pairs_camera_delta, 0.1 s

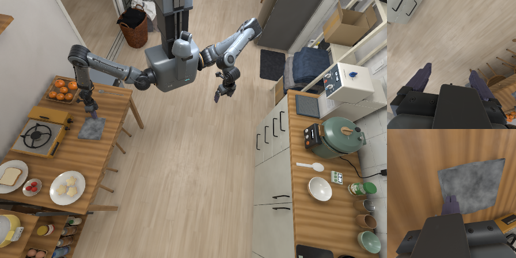R -766 -96 1419, -7 72 69, 2 69 -72, 1. L 187 -200 1154, -7 41 91, -89 39 -25, 94. Base. Camera 1342, 7 -41 -91

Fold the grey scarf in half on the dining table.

R: position x=+0 y=+6 z=-21 grip=-1 | L: position x=+0 y=+0 z=+0 | base forward=+0 left=+0 turn_left=+0.0
